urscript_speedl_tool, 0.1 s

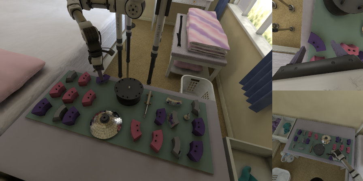R -167 517 559, 11 99 -7, 15 -8 -98, 86. Base. Camera 604, 5 76 64, 100 -7 0

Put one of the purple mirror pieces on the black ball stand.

speedl(in_tool([-0.001, -0.002, 0.008, 0.16, -0.15, -0.64]), a=5)
rq_move(61)
set_base([0.000, 0.000, 0.00])
